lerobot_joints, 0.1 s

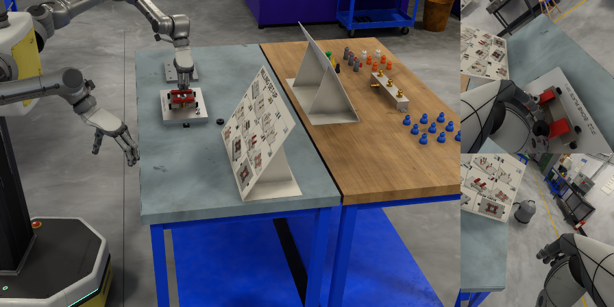R joints 20 106 -11 116 -101 67 -126, 502 -448 213, 0 0 -100, 94 -34 0, 104, tips 9 -10 133, 25 112 135, 6 113 135, -11 113 131. L joints 84 71 -87 110 104 -50 -20, 617 249 95, -6 18 -98, -33 92 19, 20, tips 16 -32 134, 26 -70 135, 6 -68 134, -11 -47 60. Torso joints 700. Base. Camera 843 -1717 1035, -1 84 -54, 100 2 0
{"right_j1.pos": 19.9, "right_j2.pos": 105.6, "right_j3.pos": -11.0, "right_j4.pos": 116.2, "right_j5.pos": -101.2, "right_j6.pos": 66.6, "right_j7.pos": -125.9, "right_grip.pos": 100, "right_thumb_x.pos": 8.8, "right_thumb_y.pos": -9.9, "right_thumb_z.pos": 133.1, "right_index_x.pos": 24.9, "right_index_y.pos": 112.3, "right_index_z.pos": 134.9, "right_middle_x.pos": 6.5, "right_middle_y.pos": 112.7, "right_middle_z.pos": 135.3, "right_ring_x.pos": -11.4, "right_ring_y.pos": 113.1, "right_ring_z.pos": 131.3, "left_j1.pos": 83.7, "left_j2.pos": 71.3, "left_j3.pos": -86.9, "left_j4.pos": 109.9, "left_j5.pos": 103.9, "left_j6.pos": -50.3, "left_j7.pos": -19.8, "left_grip.pos": 20, "left_thumb_x.pos": 15.6, "left_thumb_y.pos": -32.3, "left_thumb_z.pos": 133.7, "left_index_x.pos": 25.6, "left_index_y.pos": -69.8, "left_index_z.pos": 134.8, "left_middle_x.pos": 6.4, "left_middle_y.pos": -67.6, "left_middle_z.pos": 133.6, "left_ring_x.pos": -10.7, "left_ring_y.pos": -47.1, "left_ring_z.pos": 60.1, "t1.pos": 699.7, "forward.pos": 0.0, "left.pos": 0.0, "turn_left.pos": 0.0}

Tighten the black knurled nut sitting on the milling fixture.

{"right_j1.pos": 19.6, "right_j2.pos": 105.8, "right_j3.pos": -11.0, "right_j4.pos": 116.3, "right_j5.pos": -101.2, "right_j6.pos": 66.2, "right_j7.pos": -125.8, "right_grip.pos": 100, "right_thumb_x.pos": 8.8, "right_thumb_y.pos": -9.9, "right_thumb_z.pos": 133.1, "right_index_x.pos": 24.9, "right_index_y.pos": 112.2, "right_index_z.pos": 134.9, "right_middle_x.pos": 6.5, "right_middle_y.pos": 112.7, "right_middle_z.pos": 135.4, "right_ring_x.pos": -11.4, "right_ring_y.pos": 113.0, "right_ring_z.pos": 131.4, "left_j1.pos": 82.3, "left_j2.pos": 66.7, "left_j3.pos": -81.8, "left_j4.pos": 101.5, "left_j5.pos": 117.3, "left_j6.pos": -63.2, "left_j7.pos": -54.1, "left_grip.pos": 5, "left_thumb_x.pos": 17.1, "left_thumb_y.pos": -60.2, "left_thumb_z.pos": 122.7, "left_index_x.pos": 23.7, "left_index_y.pos": -57.3, "left_index_z.pos": 130.8, "left_middle_x.pos": 6.2, "left_middle_y.pos": -58.1, "left_middle_z.pos": 129.6, "left_ring_x.pos": -10.7, "left_ring_y.pos": -46.4, "left_ring_z.pos": 60.4, "t1.pos": 700.6, "forward.pos": -0.2, "left.pos": 0.0, "turn_left.pos": 0.0}
